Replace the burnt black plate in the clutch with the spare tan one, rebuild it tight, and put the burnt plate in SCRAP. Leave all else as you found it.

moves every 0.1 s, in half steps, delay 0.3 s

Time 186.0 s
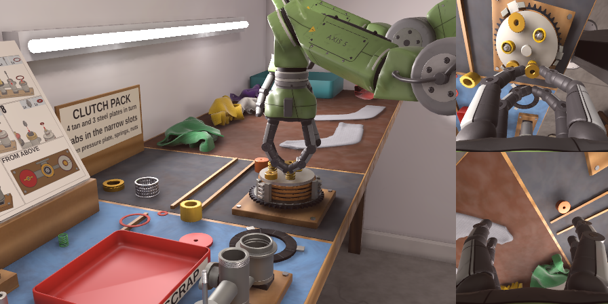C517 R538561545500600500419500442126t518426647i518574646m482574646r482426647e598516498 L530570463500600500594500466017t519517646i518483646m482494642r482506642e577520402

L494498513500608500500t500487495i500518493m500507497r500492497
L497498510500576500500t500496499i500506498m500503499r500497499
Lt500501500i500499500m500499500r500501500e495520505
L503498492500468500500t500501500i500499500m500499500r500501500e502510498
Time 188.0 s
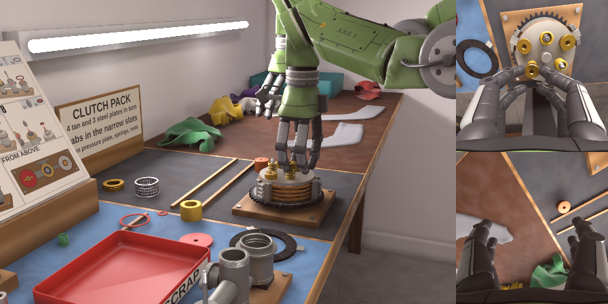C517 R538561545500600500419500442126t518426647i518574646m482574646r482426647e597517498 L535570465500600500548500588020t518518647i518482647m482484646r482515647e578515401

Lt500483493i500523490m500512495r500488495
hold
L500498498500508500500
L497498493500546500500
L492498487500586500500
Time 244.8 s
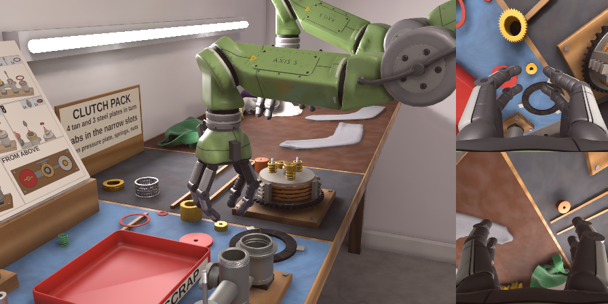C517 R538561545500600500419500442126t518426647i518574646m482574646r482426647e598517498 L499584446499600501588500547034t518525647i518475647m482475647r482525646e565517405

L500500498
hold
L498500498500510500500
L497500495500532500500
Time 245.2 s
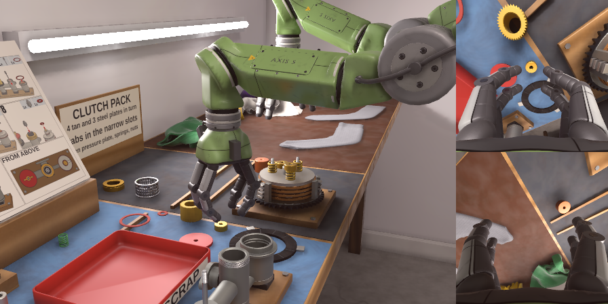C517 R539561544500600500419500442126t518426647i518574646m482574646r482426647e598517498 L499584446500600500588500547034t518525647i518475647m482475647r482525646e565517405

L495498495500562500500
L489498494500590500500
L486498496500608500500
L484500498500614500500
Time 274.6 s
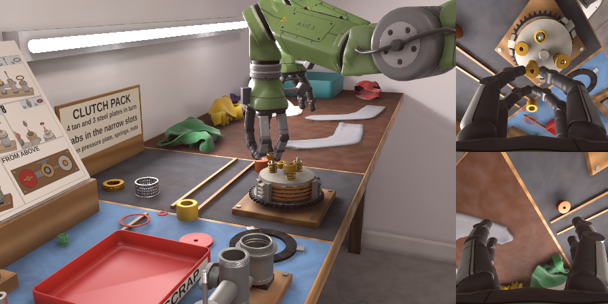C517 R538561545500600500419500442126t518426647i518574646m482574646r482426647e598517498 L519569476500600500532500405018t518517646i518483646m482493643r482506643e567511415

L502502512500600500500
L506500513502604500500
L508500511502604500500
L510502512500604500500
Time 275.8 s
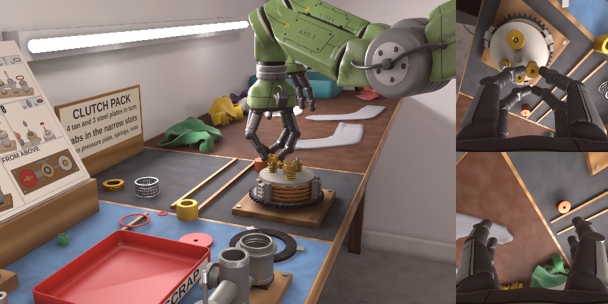C517 R538561545500600500419500442126t518426647i518574646m482574646r482426647e598517498 L523569482500600499400500496018t518517646i518483646m482493643r482506643e566517419

hold
hold
hold
Lt500494498i500507498m500503499r500498499
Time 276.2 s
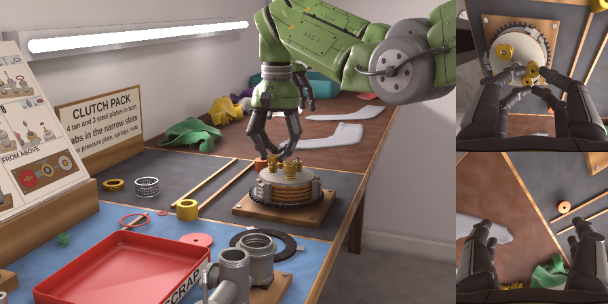C517 R539561545500600500419500442126t518426647i518574646m482574646r482426647e598517498 L525570481500600500407500538018t518517646i518483646m482493643r482506643e567520418

Lt500501500i500501500m500501500r500499500
L503500496i500499500m500499500r500501500
Lt500502500i500499500m500498500r500502500
Lt500502500i500498500m500498500r500502500
L500498498t500502500i500497500m500497500r500503500
Lt500503500i500497500m500497500r500504500
Lt500501500m500493501r500507501
Lm500492502r500509502
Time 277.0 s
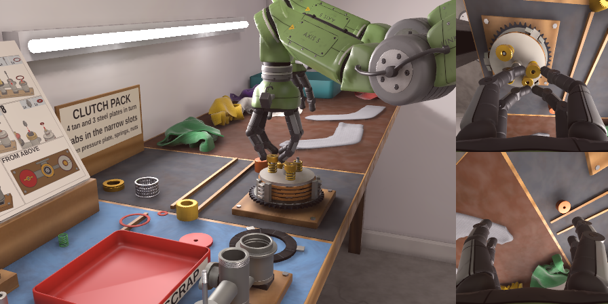C517 R538561545500600500419500442126t518426647i518574646m482574646r482426647e598517498 L525570481500600499407500538023t518520647i518482646m482491643r482508643e567520418

Li500499500m500492502r500509502
L498500500500474500500m500494502r500507502
L490502501500428500500m500496501
L484502500500392500500m500497501
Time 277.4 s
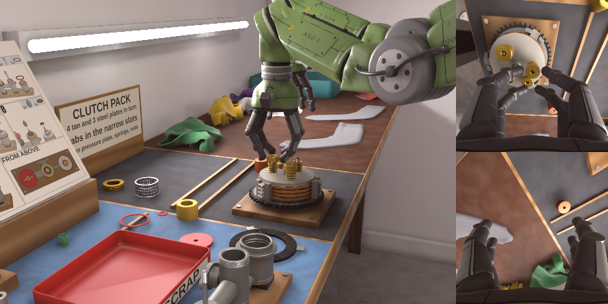C517 R539561545500600500419500442126t518426647i518574646m482574646r482426647e598517498 L525570481500600500407500538028t518522647i518479646m482485644r482514644e567520418

L482502497500380500500
L485500494502378500500
L486498488500378502500
L488498484500378500500
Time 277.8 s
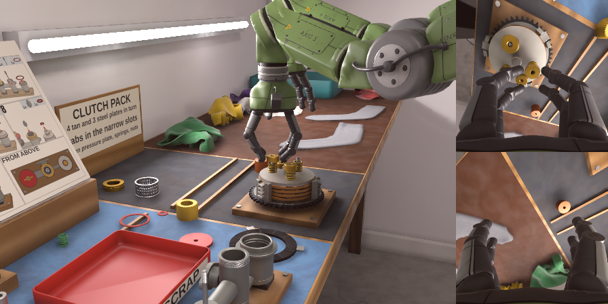C517 R539561545500600500419500442126t518426647i518574646m482574646r482426647e598517498 L523570482500600499400500495028t518522647i518478647m482479646r482521646e566518419

L490498482500378500500
L495500481500378500500
L499498480500378500500
L503500478500378500500t500495500i500505500m500505500r500496500
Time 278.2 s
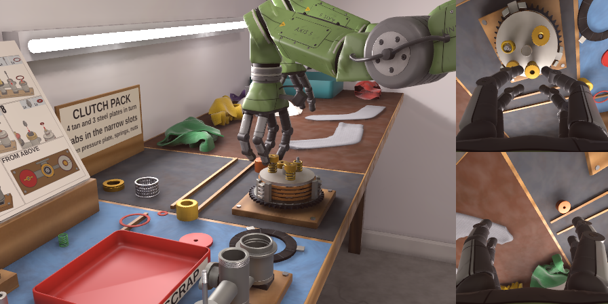C517 R538561545500600500419500442126t518426647i518574646m482574646r482426647e598517498 L520570480500600500440500420028t518522647i518478647m482478646r482521646e565514418

L507498481500378502500
L508498485500400502500t500495500i500505500r500496500
L507498491500440500500t500498500i500501500m500504500r500496500
L502500498500500500500t500494498i500509497m500507498r500493498
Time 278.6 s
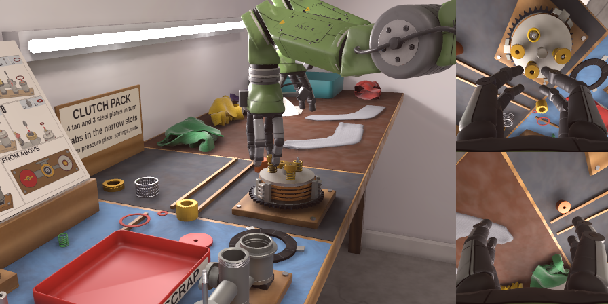C517 R538561545500600500419500442126t518426647i518574646m482574646r482426647e598517498 L519570476501600500524500403026t518521647i518479647m482479646r482521646e567510415

L495500507500566500500t500488495i500518493m500515494r500485494
L494500513500608500500t500484493i500524489m500520490r500481491
L496498516500620500500m500515493
L502498516500622500500t500483493i500524490m500511495r500489495
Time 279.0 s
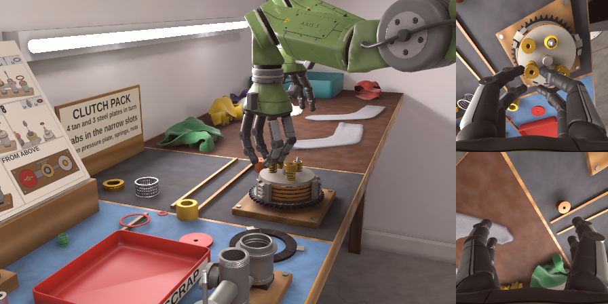C517 R539561545500600500419500442126t518426647i518574646m482574646r482426647e598517498 L520570475500600500562500422020t518518647i518481647m482485646r482515646e568508414

L506498517500622500500
L510498516502624500500m500511495
L512498514502624500500
L517498510500622500500
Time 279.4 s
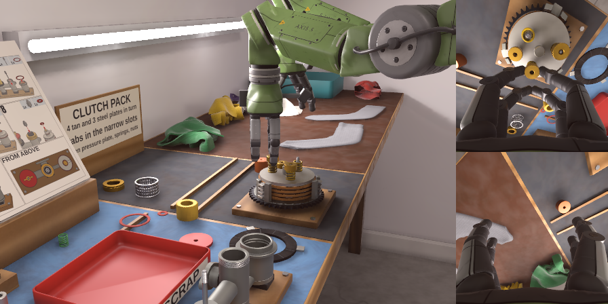C517 R538561545500600500419500442126t518426647i518574646m482574646r482426647e598517498 L519570478500600500486500401017t518516646i518483646m482495642r482506642e566511417

L519498507500622500500
L520498503500622500500
L520498499500622500500
L517498496500600500500t500491497i500512496m500506498r500494498
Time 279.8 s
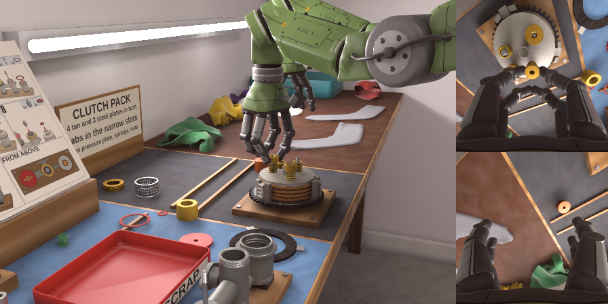C517 R538561545500600500419500442126t518426647i518574646m482574646r482426647e598517498 L522570481500600500409500458017t518517646i518483646m482495642r482506642e566515418

L511498495500558500500t500501500i500501500m500501500r500499500
L502500498500498500500i500499500m500499500r500501500
L492500501500436500500t500501500i500499500m500499500r500501500
L484500500500396500500t500501499i500498499m500498499r500502499
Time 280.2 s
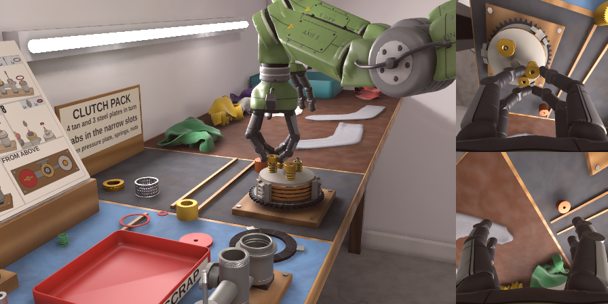C517 R538561545500600500419500442126t518426647i518574646m482574646r482426647e598517498 L525570482500600500404500528018t518517647i518483647m482494643r482506643e567517418

L482498495500382500500t500502500i500498500m500497500r500503500
L485498492500380500500t500503500i500496500m500496500r500504500
L486498488500380500500t500502500i500498500m500493501r500506501
L488500484500380500500m500491503r500508503
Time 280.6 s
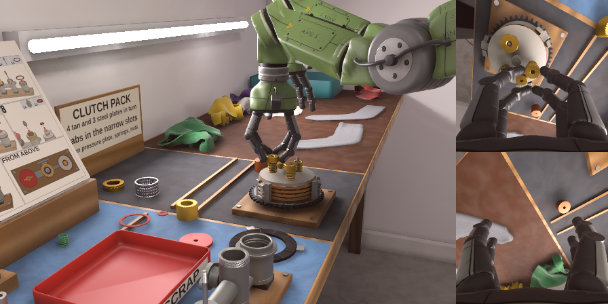C517 R539561545500600500419500442126t518426647i518574646m482574646r482426647e598517498 L523570482500600500400500496023t518520647i518481647m482493643r482508643e567516418

L490498482500380500500m500491503r500508503
L495498481500380500500r500507502
L499498480500382500500m500496501
L503500480500382500500r500503501
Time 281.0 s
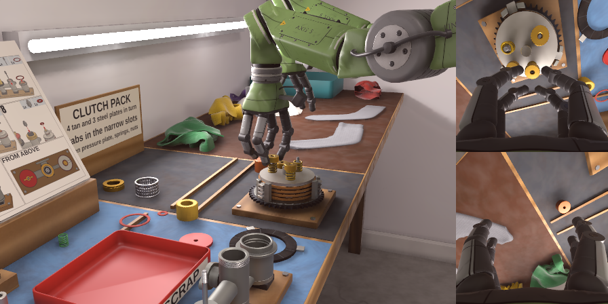C517 R538561545500600500419500442126t518426647i518574646m482574646r482426647e598517498 L520570480500600500438500421028t518522647i518478647m482486644r482514644e566511418

L505500480500380500500
L509500481500380502500t500495500i500505500m500504501r500496501
L512498484500380502500
L512498488500404500500t500495500i500505500m500505500r500495500
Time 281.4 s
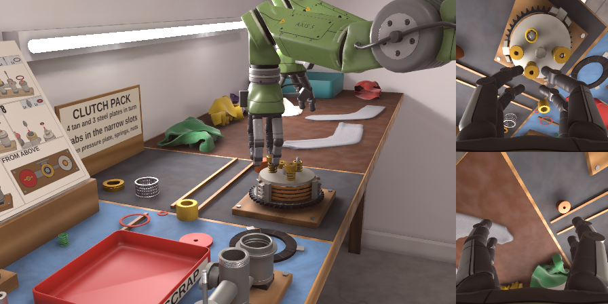C517 R538561545500600500419500442126t518426647i518574646m482574646r482426647e598517498 L519570476501600500519500402028t518522647i518478647m482479646r482521646e567508415

L507498493500442500500t500499499i500502499m500502499r500498499
L505500497500474500500t500494497i500511496m500509496r500491496
Lt500488495i500519492m500517493r500483493
Lt500484494i500523490m500520491r500480491
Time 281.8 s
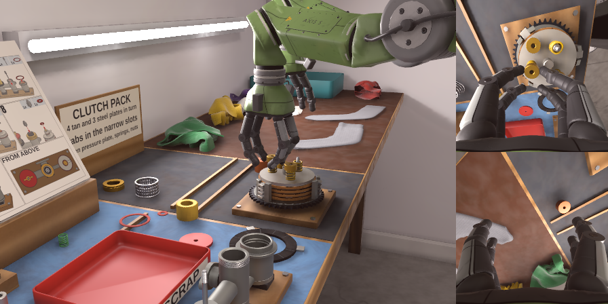C517 R539561545500600500419500442126t518426647i518574646m482574646r482426647e598517498 L521570473500600500584500446021t518518647i518481647m482483647r482517647e569504413

Lt500485494
Lt500484494i500523491
L498498502500526500500i500523490m500511495
L493498505500572500500
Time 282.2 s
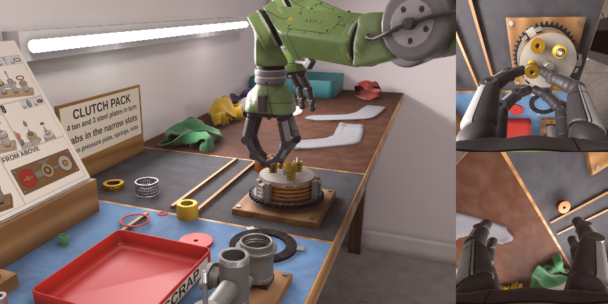C517 R538561545500600500419500442126t518426647i518574646m482574646r482426647e598517498 L521570473500600500590500456018t518517646i518483646m482494642r482506642e569504412

L490498511502606500500
L492498513502618500500
L496498516500620500500
L499498518500620500500
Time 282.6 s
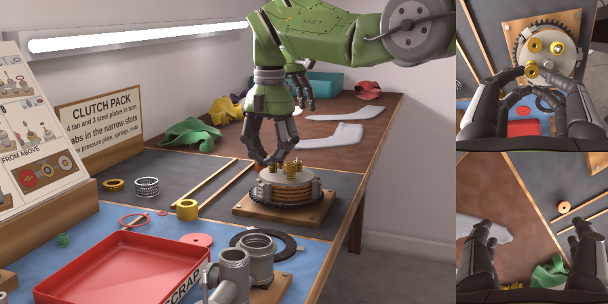C517 R539561544500600500419500442126t518426647i518574646m482574646r482426647e598517498 L521570474500600500577500437017t518516646i518483646m482495642r482506642e568505413

L504498517500620500500
L508498515500620500500
L510498516500620500500
L514498512500620500500
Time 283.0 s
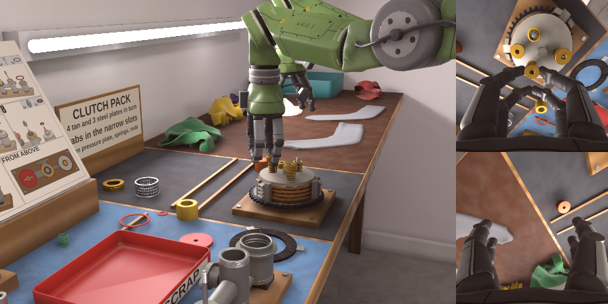C517 R538561545500600500419500442126t518426647i518574646m482574646r482426647e598517498 L519570477500600500503500400017t518516646i518483646m482495642r482506642e566508416

L517498508502620500500
L520498505500620500500
L520498503500620500500
L520498499500620500500
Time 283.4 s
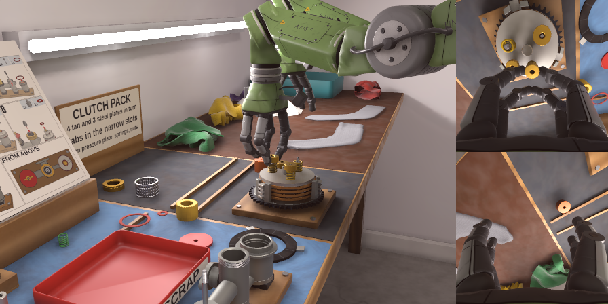C517 R538561545500600500419500442126t518426647i518574646m482574646r482426647e598517498 L521570481500600500420500441017t518516646i518483646m482495642r482506642e566512418

L517498494500596500500t500492497i500512496m500506498r500494498
L511498495500558500500t499500500i500501500m500501500r500499500
L503498496500500498500t500501500i500499500m500499500r500501500
L492498499500436498500t500501500i500499500m500499500r500501500
